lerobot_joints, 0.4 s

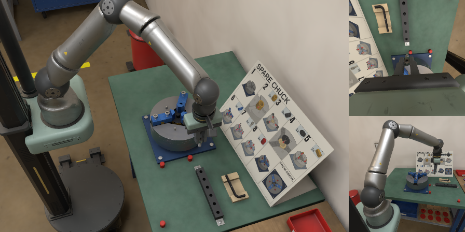R joints 4 38 -51 92 32 65 27, 464 -344 173, 0 -1 -100, -100 0 0, 15. Torso joints 540. Base. Camera 156 -967 1140, 21 59 -78, 95 -31 1
{"j1.pos": 4.2, "j2.pos": 38.0, "j3.pos": -51.2, "j4.pos": 91.7, "j5.pos": 31.7, "j6.pos": 65.4, "j7.pos": 27.1, "grip.pos": 13, "t1.pos": 539.8, "forward.pos": 0.0, "left.pos": 0.0, "turn_left.pos": 0.0}

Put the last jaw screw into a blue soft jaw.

{"j1.pos": -17.7, "j2.pos": 30.1, "j3.pos": -60.9, "j4.pos": 102.9, "j5.pos": 29.0, "j6.pos": 64.3, "j7.pos": 54.5, "grip.pos": 0, "t1.pos": 539.5, "forward.pos": 0.0, "left.pos": 0.0, "turn_left.pos": 0.0}
